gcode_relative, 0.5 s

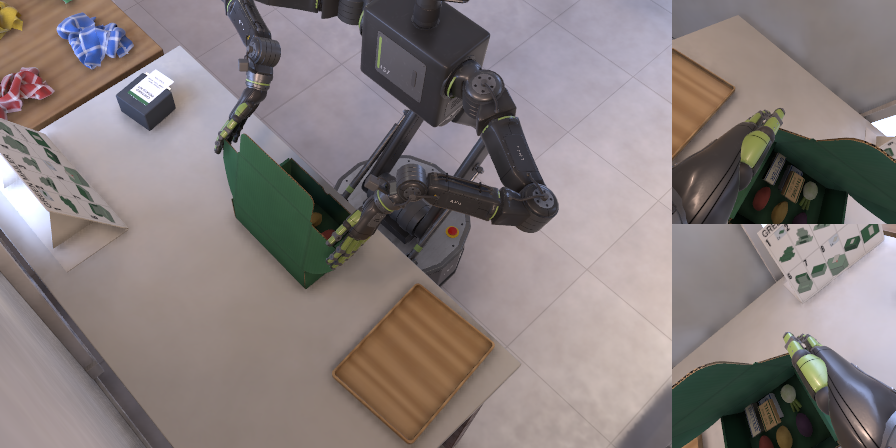R 504 -100 1036, 28 81 -51, 68 -54 -49, 32, tips 55 104 75, 27 144 95, 4 157 98, -18 145 97, -40 123 85. L 514 179 1034, 22 -83 -51, -72 -49 49, 32, tips 55 -104 75, 26 -145 94, 4 -156 98, -17 -145 98, -40 -120 88. Base. Camera 1124 794 2506, -36 -35 -87, -72 70 1

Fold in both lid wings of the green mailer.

T1 G91 G1 X-9.2 Y12.2 Z-0.6 A-0.2 B0.7 C-2.8 S29.4
T1 M100 (index) 0.0 -0.7 2.5
T1 M100 (middle) 0.8 -2.1 2.5
T1 M100 (ring) -0.4 1.0 -1.0
T2 G91 G1 X-8.9 Y-10.8 Z-0.3 A0.2 B0.7 C2.9 S29.1
T2 M100 (middle) 0.7 2.4 3.0
T2 M100 (ring) 0.0 -1.2 -1.1
